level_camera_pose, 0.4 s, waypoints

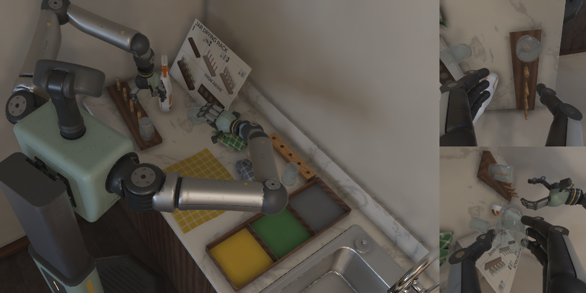R 37 1185 1148, -71 32 63, -42 -91 -1, 51, tips 0 -38 145, 23 23 147, 0 30 146, -23 21 146. L -194 1211 1259, 1 99 13, -93 6 -35, 83, tips 0 51 145, 23 -49 147, 0 -49 147, -23 -49 147. Base. Camera 2320, 6 76 64, 100 -8 0
R509796537429532563458409499051t500500500i500500500m500500500r500500500 L451803565501599513407506465083t500500500i500500500m500500500r500500500 B500500500

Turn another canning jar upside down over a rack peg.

R511796536429527565463407498036t500513498i500492498m500493499r500493498 L455802562506599511406510466082
